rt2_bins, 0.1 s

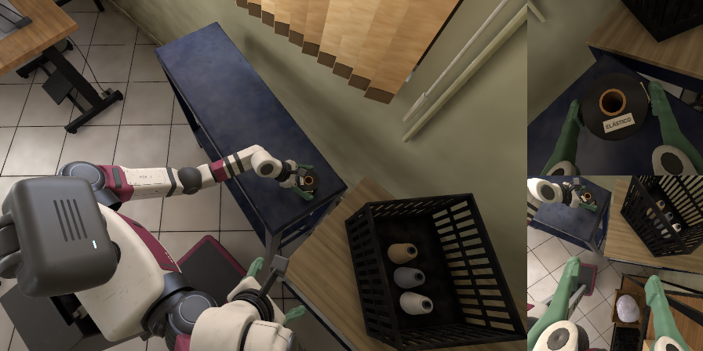R 251 -284 1341, 43 -5 -90, -7 -100 2, 100. L 594 -133 974, 50 -58 -64, -76 -65 0, 97. Camera 240 -269 1915, 26 27 -93, 70 -71 -1

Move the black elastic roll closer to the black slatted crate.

0 128 128 128 128 128 128 0 128 128 128 128 128 128 0
